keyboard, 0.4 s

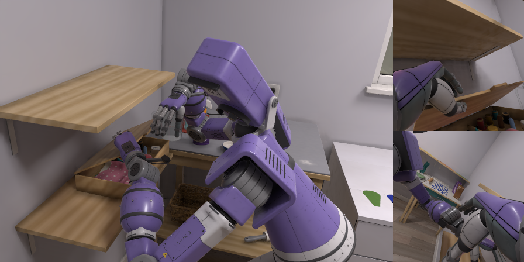R -62 417 939, -13 91 -38, -38 -40 -83, 96, tips 15 -12 123, 21 106 124, 4 106 126, -13 107 122. L -207 498 1011, -20 49 85, 54 78 -32, 20, tips 15 -30 124, 21 -64 126, 4 -64 125, -13 -64 122. Base. Camera 676, 2 40 92, 100 -6 0

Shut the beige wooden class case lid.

R> d2 r12 w3 L> d10 f8 w20 k1 j2 x2 thumb -1 0 1
